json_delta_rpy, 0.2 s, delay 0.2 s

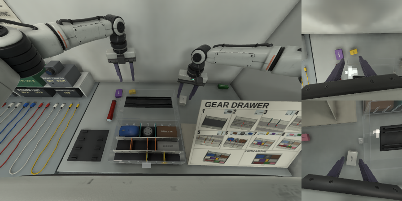R 540 -202 53, 0 0 -100, 25 97 0, 58. L 607 138 132, 0 0 -100, 12 -99 0, 58. Base. Head 0 52. Camera 145 0 516, 62 0 -79, 0 -100 0

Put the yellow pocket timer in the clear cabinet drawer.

{"left": {"position": {"x": 1.2, "y": -1.1, "z": -4.3}, "rotation": {"roll": -0.1, "pitch": 0.1, "yaw": -7.6}, "grip": 0.33}}
